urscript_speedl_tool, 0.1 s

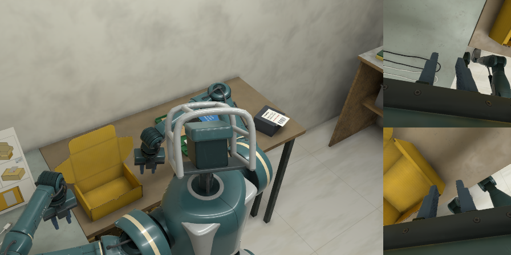R -113 1146 1039, -10 98 16, 98 7 19, 32. L -377 1141 787, 0 100 0, 81 0 58, 32. Base. Camera 1274, 3 66 75, 100 -5 0

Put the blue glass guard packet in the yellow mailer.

speedl(in_tool([0.003, 0.010, -0.003, 0.00, 0.00, 0.00]), a=5) # right
rq_move(181) # right
speedl(in_tool([0.000, 0.000, 0.000, 0.00, 0.00, 0.00]), a=5) # left
rq_move(181) # left
set_base([0.004, -0.057, 0.12])
